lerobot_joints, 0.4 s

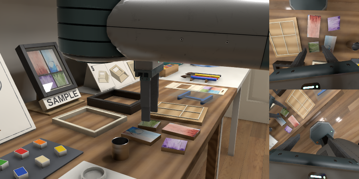R joints 147 14 -99 132 -40 63 -31, 274 0 231, 0 0 -100, -75 -66 0, 128. L joints 94 29 -90 111 -86 91 -88, 538 88 46, 0 0 -100, -16 99 0, 69. Torso joints 558. Base. Camera 243 695 297, 48 -84 -26, -87 -49 -1
{"right_j1.pos": 146.6, "right_j2.pos": 13.7, "right_j3.pos": -99.1, "right_j4.pos": 131.9, "right_j5.pos": -40.3, "right_j6.pos": 62.6, "right_j7.pos": -30.6, "right_grip.pos": 100, "left_j1.pos": 94.2, "left_j2.pos": 28.6, "left_j3.pos": -90.0, "left_j4.pos": 111.4, "left_j5.pos": -85.9, "left_j6.pos": 90.7, "left_j7.pos": -87.9, "left_grip.pos": 54, "t1.pos": 557.7, "forward.pos": 0.0, "left.pos": 0.0, "turn_left.pos": 0.0}

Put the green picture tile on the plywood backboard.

{"right_j1.pos": 146.8, "right_j2.pos": 13.5, "right_j3.pos": -99.1, "right_j4.pos": 131.9, "right_j5.pos": -40.2, "right_j6.pos": 62.5, "right_j7.pos": -30.2, "right_grip.pos": 100, "left_j1.pos": 94.0, "left_j2.pos": 28.7, "left_j3.pos": -90.0, "left_j4.pos": 111.4, "left_j5.pos": -86.0, "left_j6.pos": 90.5, "left_j7.pos": -87.9, "left_grip.pos": 54, "t1.pos": 557.7, "forward.pos": 0.2, "left.pos": -0.2, "turn_left.pos": 0.0}
